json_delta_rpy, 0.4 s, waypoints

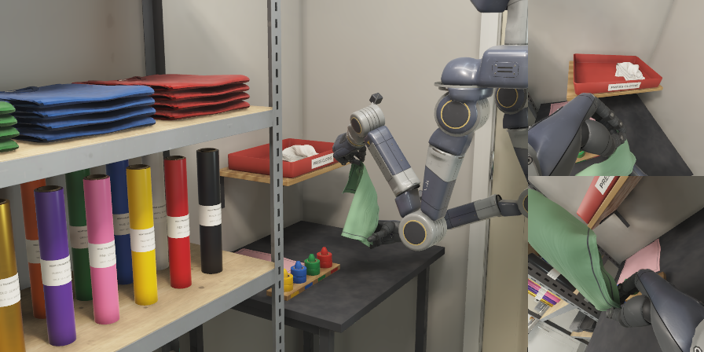R 400 52 890, -1 99 -11, 100 1 0, 0, tips 16 37 126, 25 51 125, 9 51 128, -10 40 59, -21 40 54. L 441 44 1117, 0 -71 -71, -100 0 0, 0, tips 18 -37 124, 24 -45 124, 5 -44 124, -10 -43 56, -22 -42 51. Base. Camera -461 1659 1490, 59 -77 -22, -80 -61 -2

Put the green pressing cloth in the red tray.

{"right": {"position": {"x": 15.5, "y": -18.8, "z": 14.1}, "rotation": {"roll": -10.5, "pitch": -1.2, "yaw": 5.6}, "thumb": {"thumb_x": 1.8, "thumb_y": 28.6, "thumb_z": -11.2}, "index": {"index_x": -3.8, "index_y": -9.8, "index_z": -3.9}, "middle": {"middle_x": -4.0, "middle_y": -14.5, "middle_z": -8.1}, "ring": {"ring_x": -0.5, "ring_y": 1.5, "ring_z": -2.6}, "little": {"little_x": 0.0, "little_y": 1.0, "little_z": -2.0}}, "left": {"position": {"x": -9.5, "y": 2.2, "z": -0.9}, "thumb": {"thumb_x": -0.9, "thumb_y": -18.6, "thumb_z": -7.7}, "index": {"index_x": -3.6, "index_y": 8.2, "index_z": -3.9}, "middle": {"middle_x": -0.1, "middle_y": 7.8, "middle_z": -4.3}, "ring": {"ring_x": -0.1, "ring_y": 0.2, "ring_z": 0.0}, "little": {"little_x": 0.6, "little_y": 0.7, "little_z": 0.4}}}
